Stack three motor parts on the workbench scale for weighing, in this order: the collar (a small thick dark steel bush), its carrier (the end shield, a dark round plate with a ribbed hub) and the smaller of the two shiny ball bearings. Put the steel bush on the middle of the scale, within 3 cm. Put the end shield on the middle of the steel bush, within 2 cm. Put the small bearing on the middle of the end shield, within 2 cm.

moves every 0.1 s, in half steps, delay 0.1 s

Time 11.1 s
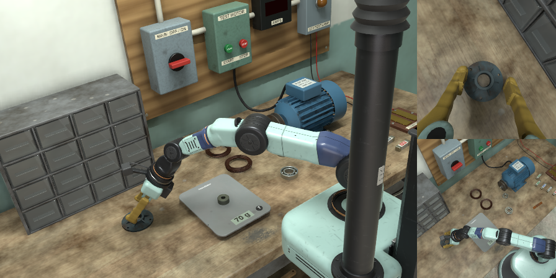C531 R431684473439579509514500599064e512619450

R494522500
R500508500
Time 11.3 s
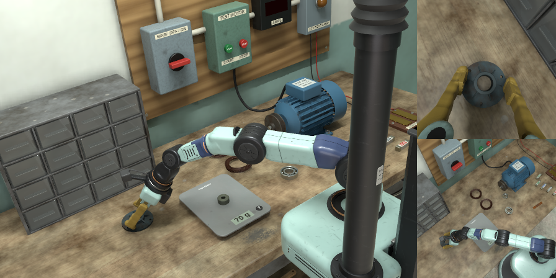C531 R429687473439579509514500599064e511625451

hold
R500500500500500500460
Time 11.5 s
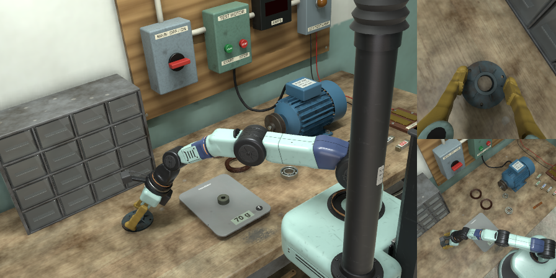C531 R429688473439579509514500599064e511626451

R500500500500500500460
R500500500500500500460
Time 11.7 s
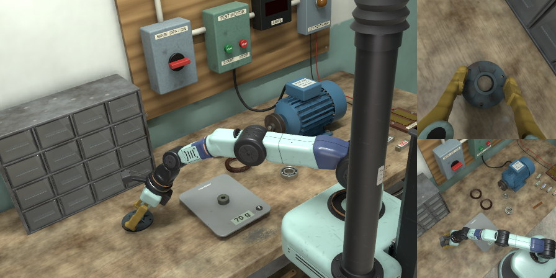C531 R429688473439579509514500599064e511626451

hold
hold
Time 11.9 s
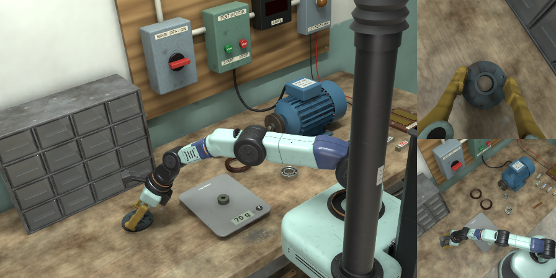C531 R429688473439579509514500599064e511626451

R500500500500500500460
R500500500500500500465
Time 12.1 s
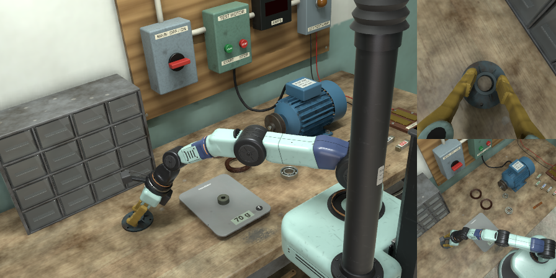C531 R429688473439579509514500599034e511626451

hold
R502496501
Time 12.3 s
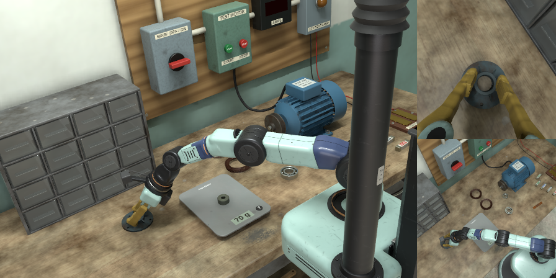C531 R429688473439579509514500599033e511627451

R502476501
R506454502
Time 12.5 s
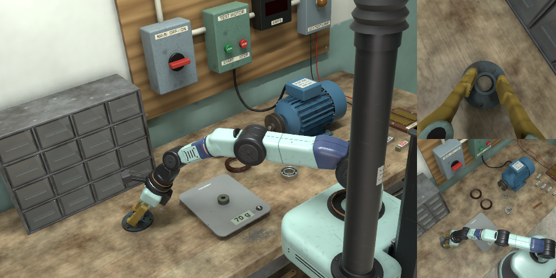C531 R429687473439579509514500599033e511626451

R514444503
R520448503
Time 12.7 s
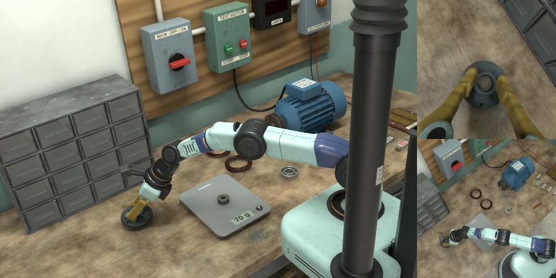C531 R430682473439579509514500599033e511622450

R516466502
hold
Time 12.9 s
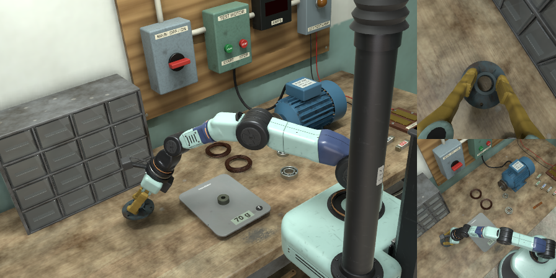C531 R432677473439579509514500599033e513616450

hold
hold
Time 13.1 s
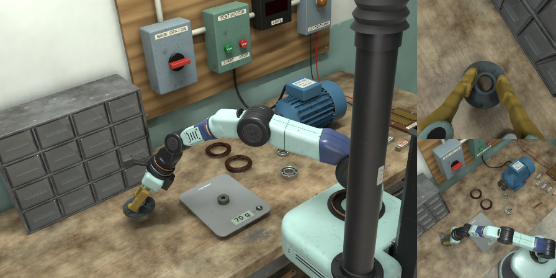C531 R432677473439579509514500599033e513614450

hold
R527486503
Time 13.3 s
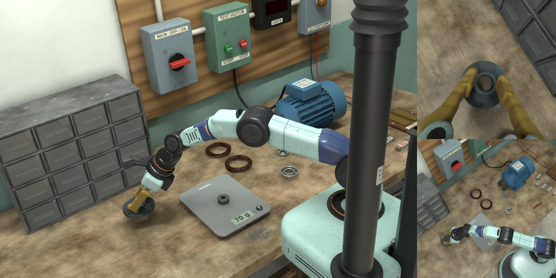C531 R432677473439579509514500599033e513614450

R557474507499504502500
R585468513500510500500
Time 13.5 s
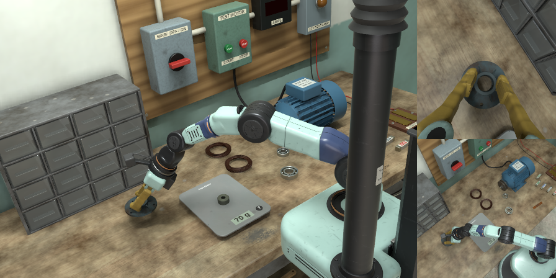C531 R435675474439579509514500599033e514612450

R601470514499516497500
R605476514499518497500
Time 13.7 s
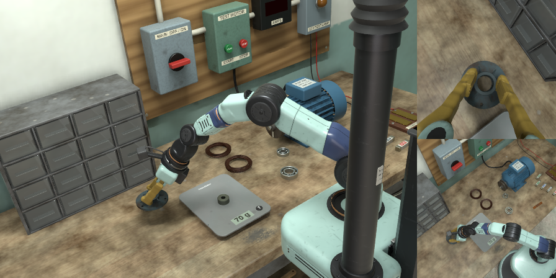C531 R444672475439578512518500598033e519602450

R599486513501516498500
R583496512501512498500
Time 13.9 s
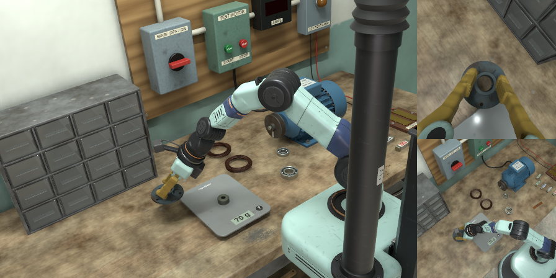C531 R455669476440578515525500597033e526594449

R569502509499510497500
R559504508499510497500
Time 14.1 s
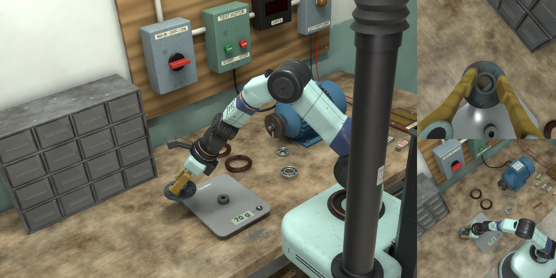C531 R463668477441578518529500596033e531590448

R552504508501510498500
R553506506500508500500
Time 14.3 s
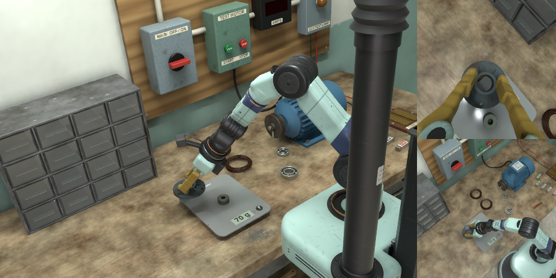C531 R468669478442579519532500595033e534587448

R555508507500508500500
R561512507500510500500
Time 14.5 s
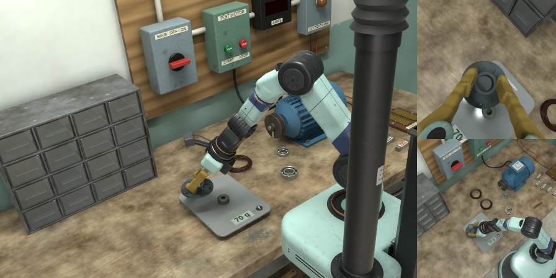C531 R475669479442579521535501594033e538585448

R567520509500512500500
R561534508
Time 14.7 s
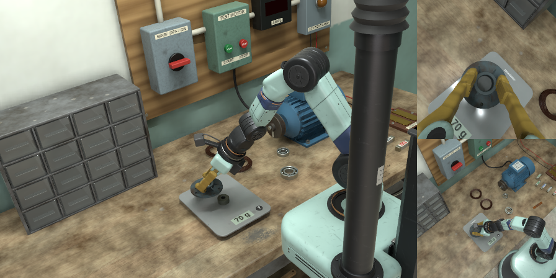C531 R480670480443579523538501592033e539584448

R547546506501504498500
R527542503
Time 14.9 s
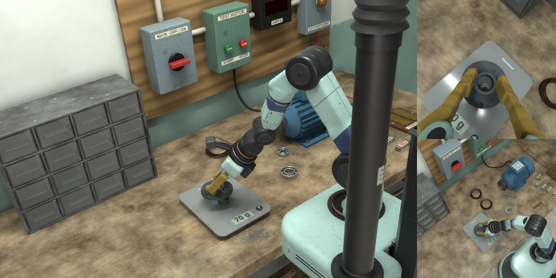C531 R486674481443579524540501592033e540584449

R510528501500502500500
R502514501
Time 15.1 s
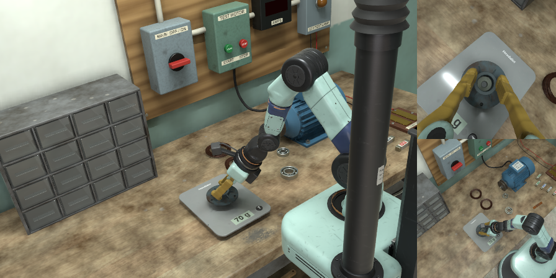C531 R488679481444579525541500591033e539586451

hold
hold
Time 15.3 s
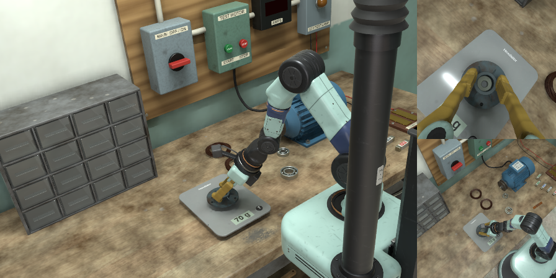C531 R488680481444579525541501591033e537587452

R502500501500500500515
R500500500500500500513
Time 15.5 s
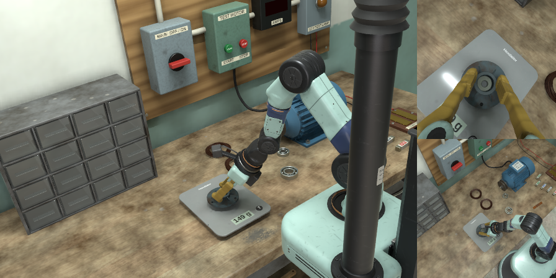C531 R488680481444579525541501591033e537587452

hold
hold
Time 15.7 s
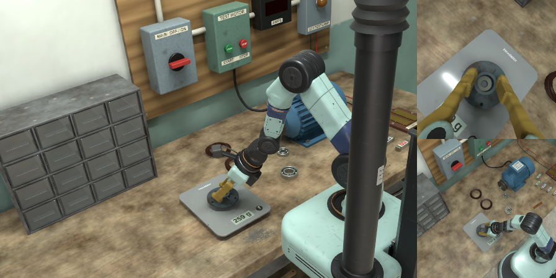C531 R488680481444579525541501591035e537587452

hold
hold
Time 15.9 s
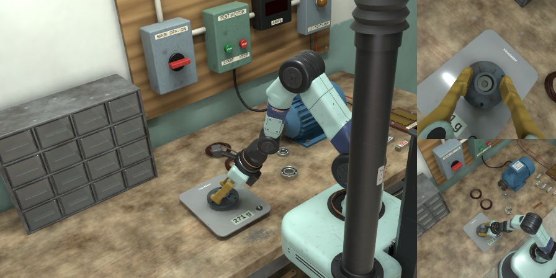C531 R488680481444579525541501591046e537587452

R502496501
R502482501
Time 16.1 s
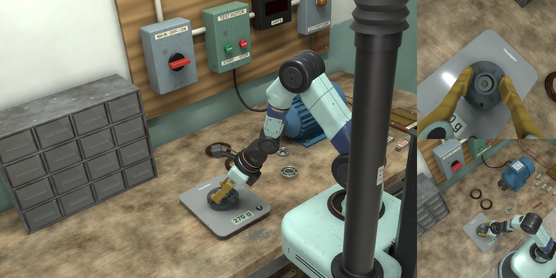C531 R488680481444579525541501591046e537587452

R504468501503500499511
R509458510506504500500
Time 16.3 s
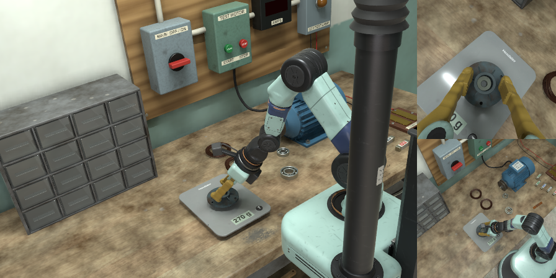C531 R488677481444579525541500591046e538586452

R518458521510510501500
R534468542504522499500
